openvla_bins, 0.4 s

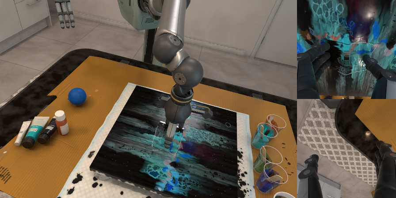R -404 -385 1039, -11 75 66, 47 62 -62, 126, tips 0 -75 145, 23 74 147, 0 74 147, -23 74 147. L 73 108 696, -10 74 66, -31 61 -73, 74, tips 0 46 145, 23 -45 146, 0 -45 146, -23 -45 146. Camera 641, 10 -74 -66

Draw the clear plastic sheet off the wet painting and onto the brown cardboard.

128 128 128 128 128 128 255 128 128 128 128 128 128 128 128 128 128 128 128 128 128 128 128 128 128 141 128 126 128 128 131 128 128 131 128 128 131 128
